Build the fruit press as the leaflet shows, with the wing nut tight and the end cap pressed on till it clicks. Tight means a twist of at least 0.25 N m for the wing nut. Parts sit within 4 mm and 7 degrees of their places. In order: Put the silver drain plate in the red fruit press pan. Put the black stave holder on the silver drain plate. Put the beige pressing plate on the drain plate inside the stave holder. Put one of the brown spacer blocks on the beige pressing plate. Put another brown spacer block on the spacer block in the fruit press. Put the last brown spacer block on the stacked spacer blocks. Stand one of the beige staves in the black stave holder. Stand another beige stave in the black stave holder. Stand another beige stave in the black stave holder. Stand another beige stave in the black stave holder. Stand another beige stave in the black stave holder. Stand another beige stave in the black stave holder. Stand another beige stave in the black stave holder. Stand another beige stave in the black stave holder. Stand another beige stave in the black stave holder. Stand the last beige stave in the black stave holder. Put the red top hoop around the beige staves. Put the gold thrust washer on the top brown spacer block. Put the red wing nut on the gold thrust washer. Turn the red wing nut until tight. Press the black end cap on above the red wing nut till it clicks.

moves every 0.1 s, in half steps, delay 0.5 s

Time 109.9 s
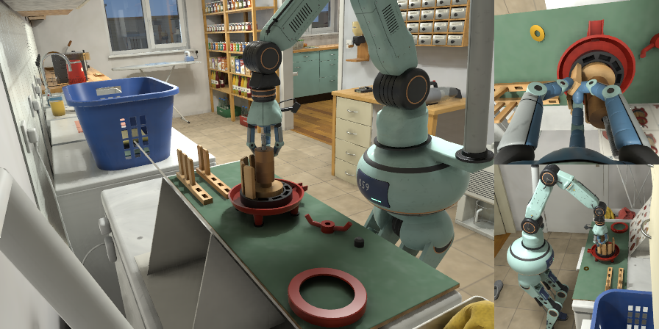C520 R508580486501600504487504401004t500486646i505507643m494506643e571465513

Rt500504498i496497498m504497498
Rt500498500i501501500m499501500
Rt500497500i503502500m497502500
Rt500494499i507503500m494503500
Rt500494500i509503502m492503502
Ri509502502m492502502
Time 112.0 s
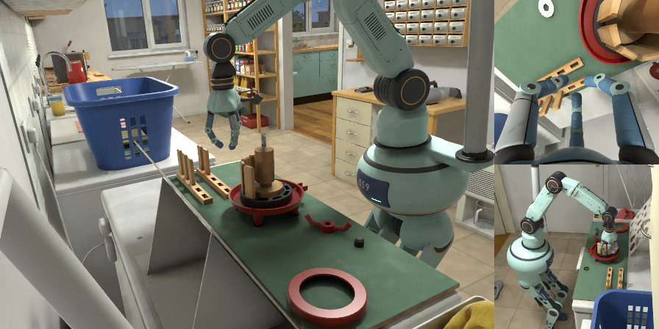C520 R480575501502600501442502419028t500478647i519511646m481511646e555474517

R480530510
hold
R498504501501500502500
hold
hold
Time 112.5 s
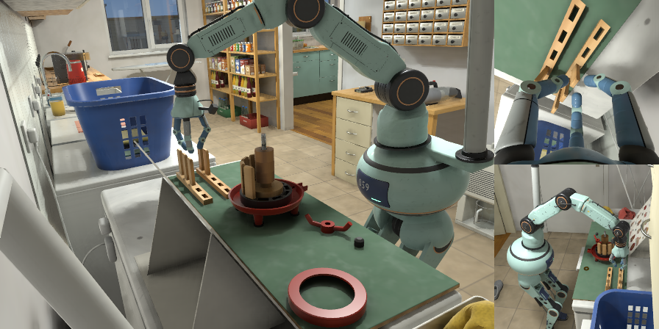C520 R454580515501600500412501452028t500478647i519511646m481511646e536492522

hold
R500516500500502500500
R500532500
R498534501500502500500
R500526500
R500516500
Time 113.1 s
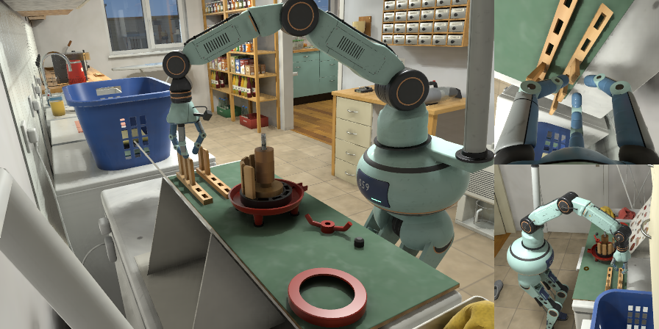C520 R451584516500600500411500454028t500478647i519511646m481511646e534495523

hold
hold
hold
Rt500506500i496497500m503498500
hold
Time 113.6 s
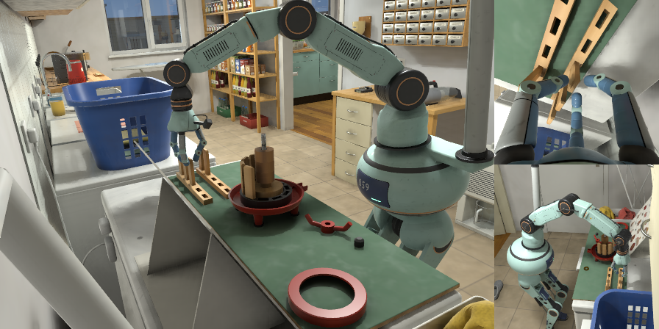C520 R451591516500600500411500455028t500478647i519511646m481511646e532497523

Rt500506500m503498500
Rt500506500i496498500m504498500
Rt500505500i496498500m503498500
Rt500501500i496498500m504498500
R502484499t500509495i490493494m510493494
R506456498t500518489i480487486m520487486
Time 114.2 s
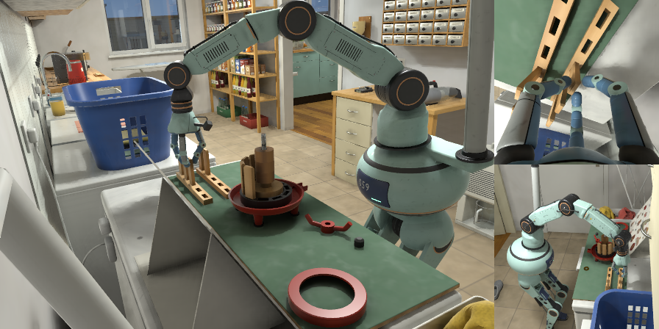C520 R451591516500600500411500455020t500483647i516509647m484510646e532498523

R532444489500498500500t500525484i475484479m526483479
R576450475500492500500i481484484m518485485
R609462461502488499500t500521488i483486486m516487487
R622466456502484499500t500523486i481485483m519485484
R622468454499482498500
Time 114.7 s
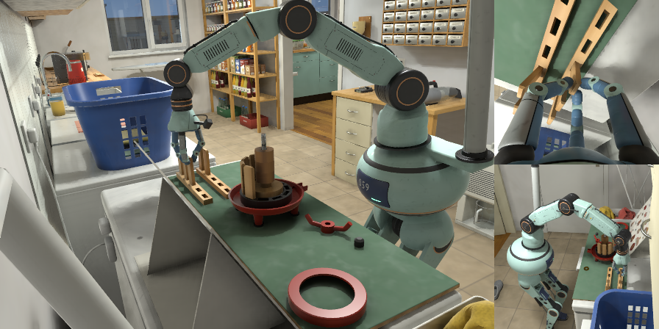C520 R451589516500600500411500455010t500486647i509507645m490508645e532497523

R620468455499482498500
R619468458499482498500
R625468457499482498500
R626470459501484497500
R623468458501484497500
